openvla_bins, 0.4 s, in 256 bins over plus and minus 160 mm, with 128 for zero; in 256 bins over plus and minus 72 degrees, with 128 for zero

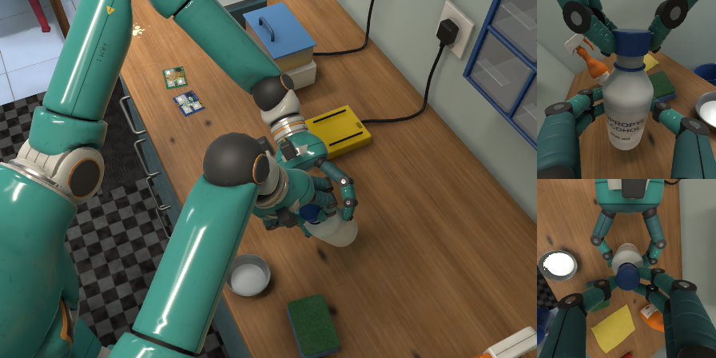R 61 51 797, 42 29 86, 85 -45 -26, 19, tips 0 -18 145, 12 21 146, -12 15 146. L 95 66 868, 37 91 -17, -86 40 31, 51, tips 0 35 145, 12 -33 146, -12 -33 146. Camera 891, 0 -57 -82

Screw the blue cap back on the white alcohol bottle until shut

128 129 132 148 142 170 8 128 128 128 128 128 128 128 128 128 128 128 128 128 128 128 72 128 128 128 128 128 128 128 128 128
